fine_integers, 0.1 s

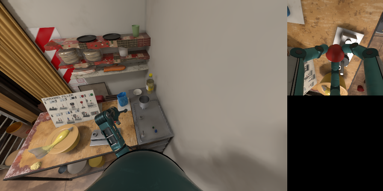R 460 221 1058, 15 9 -98, -97 20 -13, 33, tips 0 -25 151, 22 13 152, -21 12 151. Base. Head 0 48. Camera 109 0 1733, 67 0 -74, 0 -100 0
45959,22101,105813,-18877,22902,-374,3326,0,-2487,15132,2189,1264,15162,-2133,1232,15128,0,0,0,25,8382

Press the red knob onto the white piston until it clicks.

43827,26431,108004,-19850,22072,-80,1845,0,-329,14104,-581,-340,13512,517,-282,13525,0,-1,-2,31,8383
